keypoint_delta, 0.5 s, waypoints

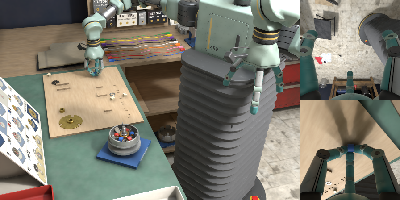R -250 793 1463, 0 100 0, 88 0 47, 8, tips 0 -13 146, 14 9 146, -5 3 146. L 286 468 771, 0 100 0, -73 0 68, 142, tips 0 82 147, 71 -41 147, -71 -41 147. Base. Camera 1601, 1 54 84, 100 -2 0

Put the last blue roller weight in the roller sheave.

R500479500507500504493500497t500508496i489492494m508495494 L500500500500500500500500500
